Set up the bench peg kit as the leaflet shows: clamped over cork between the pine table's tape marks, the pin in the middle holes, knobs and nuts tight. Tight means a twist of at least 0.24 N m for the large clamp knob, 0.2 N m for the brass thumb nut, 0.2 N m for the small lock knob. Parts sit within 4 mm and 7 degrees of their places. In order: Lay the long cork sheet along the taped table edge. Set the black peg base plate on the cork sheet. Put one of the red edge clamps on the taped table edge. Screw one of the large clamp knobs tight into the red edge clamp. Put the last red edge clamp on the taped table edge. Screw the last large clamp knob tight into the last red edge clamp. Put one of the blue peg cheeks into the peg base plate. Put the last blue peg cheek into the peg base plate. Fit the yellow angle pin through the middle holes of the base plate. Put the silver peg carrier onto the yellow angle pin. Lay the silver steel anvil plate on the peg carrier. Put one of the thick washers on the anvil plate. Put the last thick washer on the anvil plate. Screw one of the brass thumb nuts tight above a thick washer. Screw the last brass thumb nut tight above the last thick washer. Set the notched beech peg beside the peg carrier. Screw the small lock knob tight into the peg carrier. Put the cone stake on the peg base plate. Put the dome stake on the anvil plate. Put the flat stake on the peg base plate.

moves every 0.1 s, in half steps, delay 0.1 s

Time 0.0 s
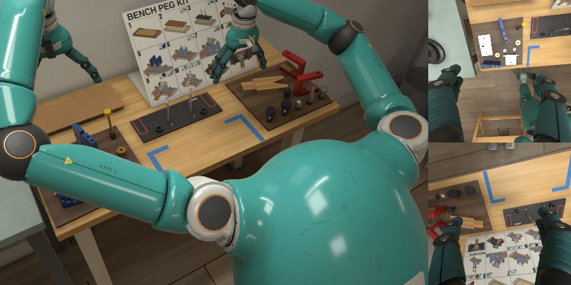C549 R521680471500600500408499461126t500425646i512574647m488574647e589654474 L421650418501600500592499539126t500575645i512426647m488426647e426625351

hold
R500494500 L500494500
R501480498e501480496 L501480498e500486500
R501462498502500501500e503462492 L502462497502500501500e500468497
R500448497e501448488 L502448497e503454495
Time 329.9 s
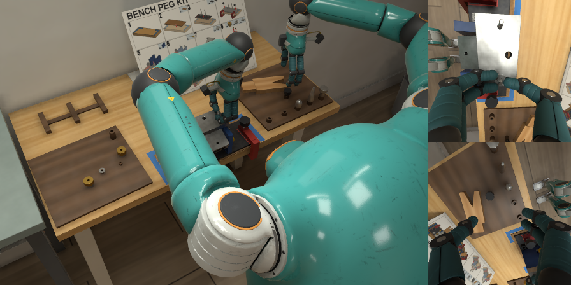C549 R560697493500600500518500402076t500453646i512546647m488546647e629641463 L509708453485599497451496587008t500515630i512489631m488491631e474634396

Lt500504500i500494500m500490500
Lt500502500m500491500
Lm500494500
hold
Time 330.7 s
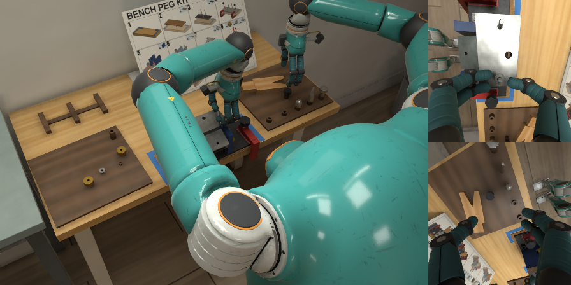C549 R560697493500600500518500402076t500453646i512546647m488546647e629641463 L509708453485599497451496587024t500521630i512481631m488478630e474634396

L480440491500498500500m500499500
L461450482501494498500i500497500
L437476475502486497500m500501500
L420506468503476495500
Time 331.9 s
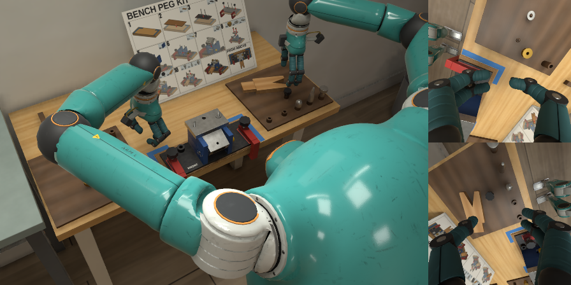C549 R560697493500600500518500402076t500453646i512546647m488546647e629641463 L457710432495600499417497556029t500524630i512478631m488477630e439633365

L394536456503474495500
L400534458502474494500
L418528467501478496500e485506465
L441520476501486498500
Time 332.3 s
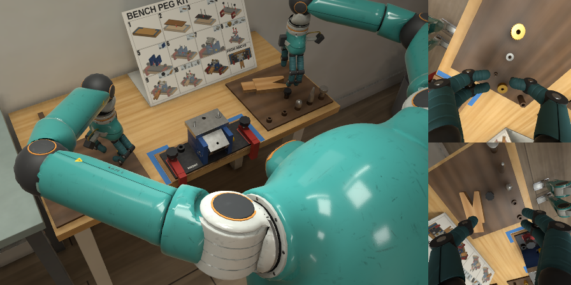C549 R560697493500600500518500402076t500453646i512546647m488546647e629641463 L434718422499600500408500539029t500524630i512478631m488477630e432637352

L469510488501492498500
hold
L498500499
hold
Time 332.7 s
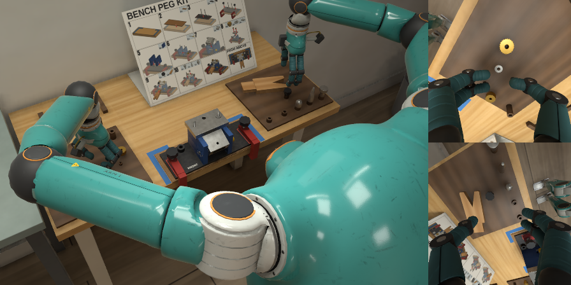C549 R560697493500600500518500402076t500453646i512546647m488546647e629641464 L428720420500600500406500534029t500524630i512478631m488477630e431638349

L500504500
L500518500
L500536500498498499500
L500542500
L500540500
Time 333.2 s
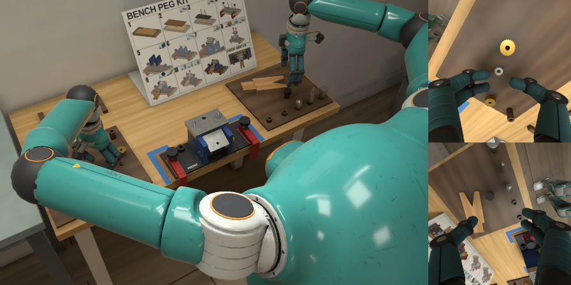C549 R560697493500600500518500402076t500453646i512546647m488546647e629641463 L428724420501600500406501534029t500524630i512478631m488477630e432640350

L500530500
L500520500
hold
L502502501
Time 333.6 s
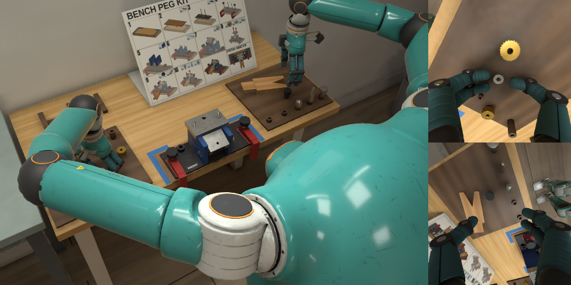C549 R560697493500600500518500402076t500453646i512546647m488546647e629641464 L428731420501600499406501533029t500524630i512478631m488477630e432643351

Lt500495500i500504500m500504500
Li500505500m500505500
Lt500495500i500505500
Lt500497500i500505500m500505500
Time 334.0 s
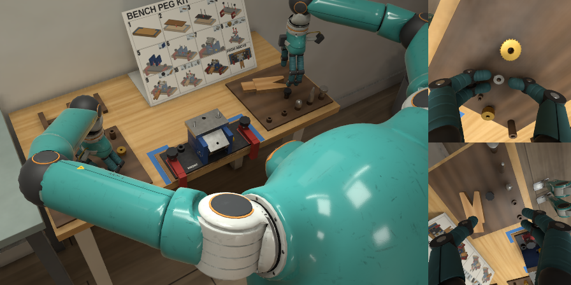C549 R560697493500600500518500402076t500453646i512546647m488546647e629641463 L428731420501600500406501533025t500522630i512479631m488479630e432644351

Lt500498500i500505500m500505500
Lt500498500i500505500m500505500
Lt500497500i500505500m500505500
Lt500496500i500505500m500505500
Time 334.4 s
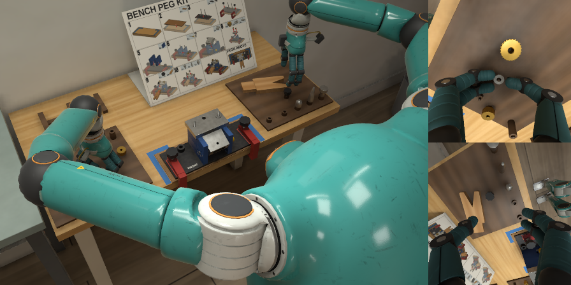C549 R560697493500600500518500402076t500453646i512546647m488546647e629641463 L429731420501600500406501533016t500518630i512485631m488485630e432644351

Lt500496500i500505500m500505500
Lt500496500i500501500m500505500
Lt500500499i500501499m500501499
Lt500498498i500502498m500502498
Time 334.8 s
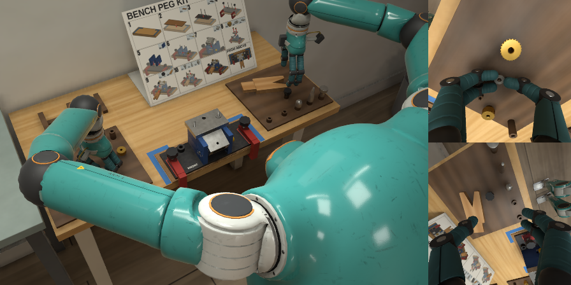C549 R560697493500600500518500402076t500453646i512546647m488546647e629641463 L429731420501600500406501533008t500514630i512490631m488489631e432643351

hold
Lt500496498i500504499m500503499
hold
Lm500504498
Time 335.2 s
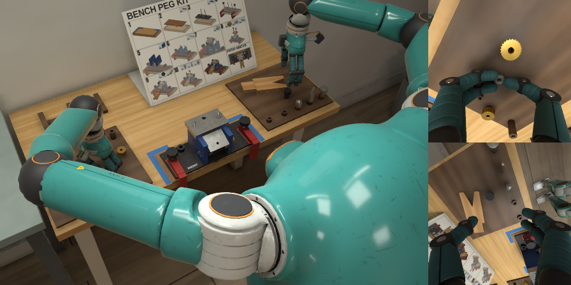C549 R560697493500600500518500402076t500453646i512546647m488546647e629641464 L429731420501600500406501533007t500514629i512490630m488489631e432644351

Lt500495497i500505498
Lt500494497m500505497
L500496500
L500492500i500506498
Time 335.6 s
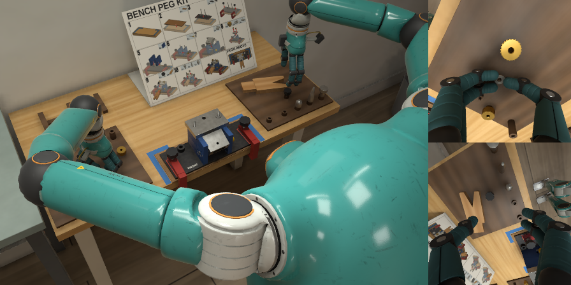C549 R560697493500600500518500402076t500453646i512546647m488546647e629641463 L429731420501600500406501533007t500514630i512490631m488490631e432644351

L500488500
L500488500
hold
hold
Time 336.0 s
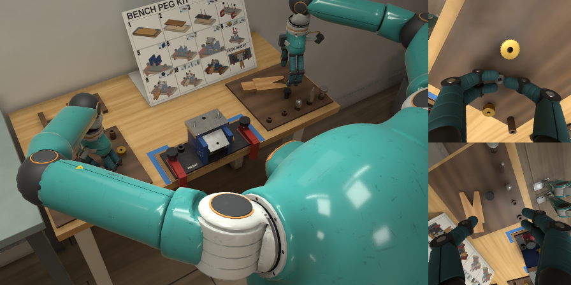C549 R560697493500600500518500402076t500453646i512546647m488546647e629641464 L429729420501600500406501533007t500514630i512491631m488490631e432642351

hold
L514484505
L529468511501502498500
L546464515504512498500
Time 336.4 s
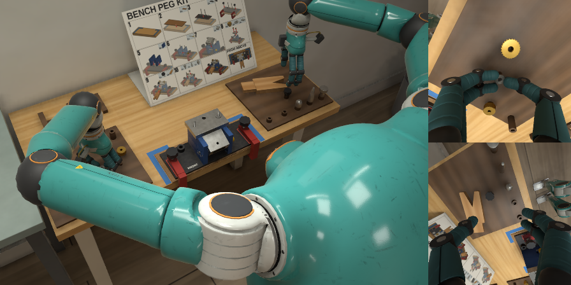C549 R560697493500600500518500402076t500453646i512546647m488546647e629641464 L429728420501600499406501533007t500514630i512491631m488490631e432642351

L562468520505524496500
L578466528507530497500
L590462532510530497500
L596458534510530497500
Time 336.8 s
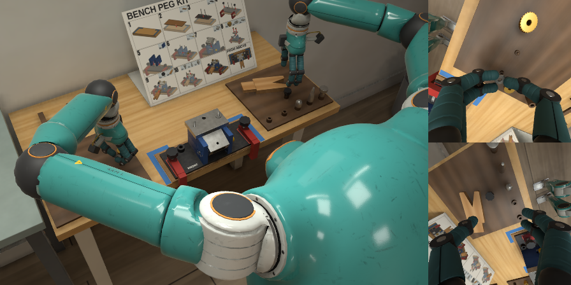C549 R560697493500600500518500402076t500453646i512546647m488546647e629641463 L443720425503600503412501547007t500515630i512491631m488490631e432638352

L596458534508530499500
L599458536508530499500e519480538
L598460535510528497500
L596460534510528497500
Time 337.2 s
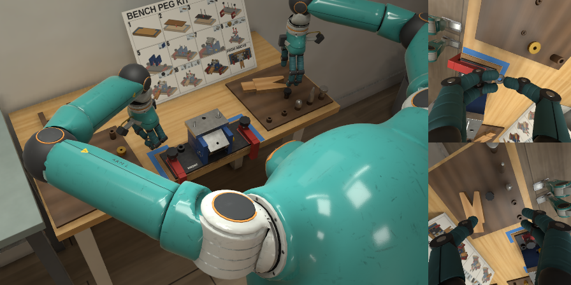C549 R560697493500600500518500402076t500453646i512546647m488546647e629641463 L464710433506599510425498566007t500515630i512491631m488490631e435635359

L593462532510530500500
L581468528510530500500
L571476524510526500500
L552494520507516500500
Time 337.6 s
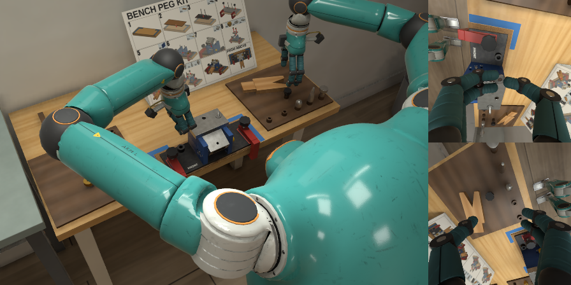C549 R560697493500600500518500402076t500453646i512546647m488546647e629641463 L484702440509598515441493580007t500515630i512491631m488490631e441632368

L537508514
L518512506
hold
hold
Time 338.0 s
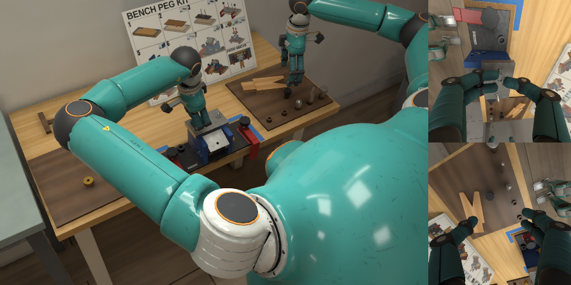C549 R560697493500600500518500402076t500453646i512546647m488546647e629641463 L493702443511598518447490584007t500515630i512491631m488490631e444633372

hold
L499500502
L498504503494500501500
L498506503490500500500
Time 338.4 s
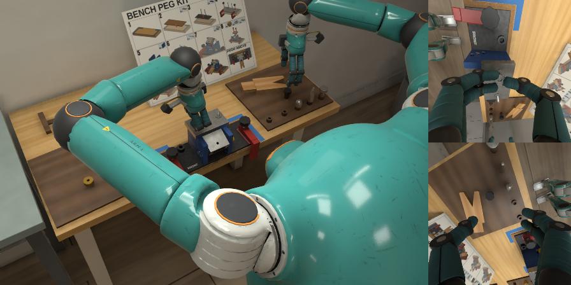C549 R560697493500600500518500402076t500453646i512546647m488546647e629641463 L493702443511598518447490584007t500515630i512491631m488490631e444633372

L500508503493500500500
L500508500
L500510500
L499510502
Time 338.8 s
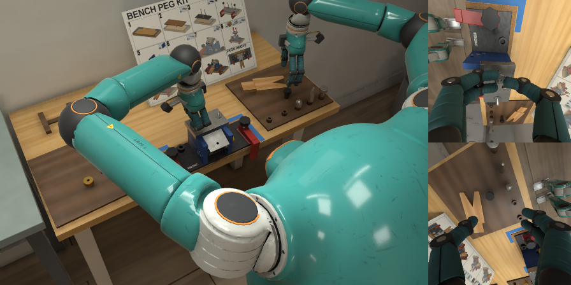C549 R560697493500600500518500402076t500453646i512546647m488546647e629641463 L493704443511599513447494585007t500515630i512491631m488490631e445634374

L499510502
L500510500
L500510500
L500508500
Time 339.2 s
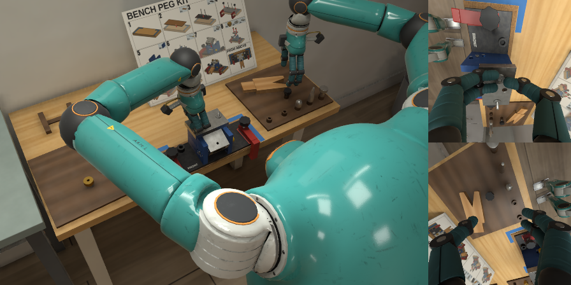C549 R560697493500600500518500402076t500453646i512546647m488546647e629641463 L492706443511599513447494584007t500515630i512491631m488490631e446635374

L500508500
L500510500
hold
L500500500
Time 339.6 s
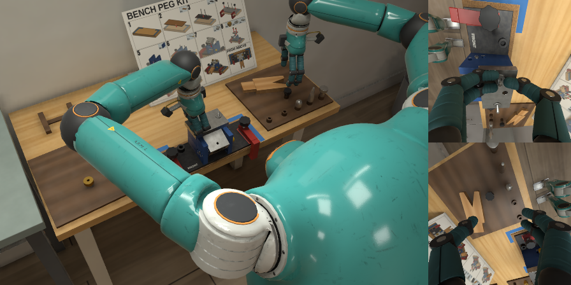C549 R560697493500600500518500402076t500453646i512546647m488546647e629641463 L492708443510599513447494584007t500515630i512491631m488490631e446636374

hold
hold
hold
hold
hold
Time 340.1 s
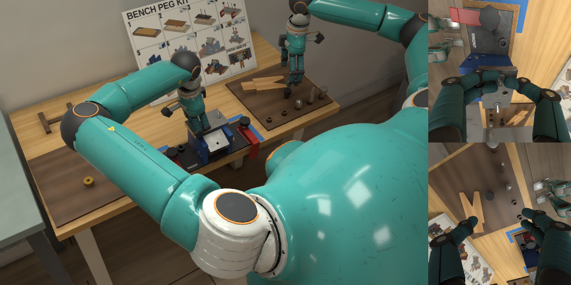C549 R560697493500600500518500402076t500453646i512546647m488546647e629641463 L492708443510599513447494584007t500515630i512491631m488490630e446636375

hold
Lt500496496i500501498m500501498
Lt500501499i500495500m500496500
Lt500505500i500490500m500491500
Lt500507501i500490501m500491501
Lt500505500i500492500
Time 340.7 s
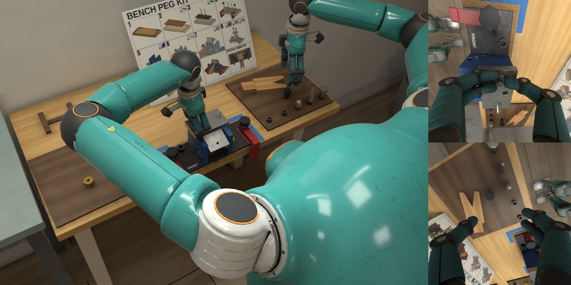C549 R560697493500600500518500402076t500453646i512546647m488546647e629641463 L492708443510599513447494584009t500515629i512489630m488489630e446636374

Li500494500m500497500
hold
Li500497501
hold
